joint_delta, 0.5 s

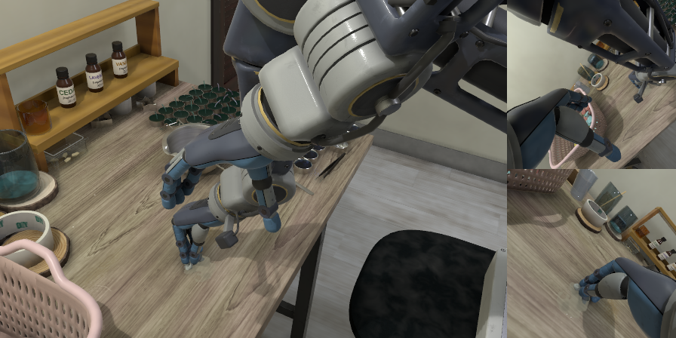R joints -10 63 -20 114 150 39 -141, 704 -156 15, 0 10 -99, 100 0 0, 0, tips 13 35 106, 20 43 106, 3 42 107, -11 38 103. L joints -57 12 -30 138 83 -11 -57, 569 -24 275, 0 0 -100, -100 0 0, 81, tips 13 10 103, 18 -89 104, 3 -89 105, -11 -90 102. Torso joints 580. Camera 394 295 584, 34 -73 -59, -89 -45 5

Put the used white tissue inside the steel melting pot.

R496499496514506512495501t501519493i497488495m501493496r500500500
